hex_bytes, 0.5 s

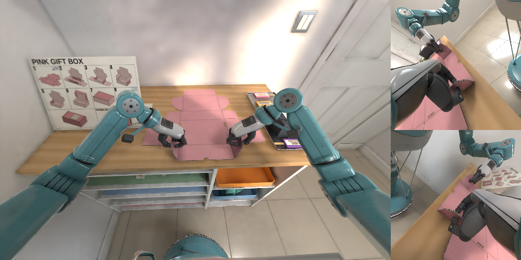R 159 412 296, 0 100 1, -100 0 -4, 0, tips 17 35 106, 19 51 107, 6 44 64. L -76 413 287, 0 100 0, -100 0 -4, 0, tips 17 -35 106, 19 -51 108, 6 -45 64. Base. Camera 452, 0 74 67, 100 0 0

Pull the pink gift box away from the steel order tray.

A587E7800800800800FFF800800800800800800800800800A7B7F480B800800800FFF800800800800800800800800800800800800
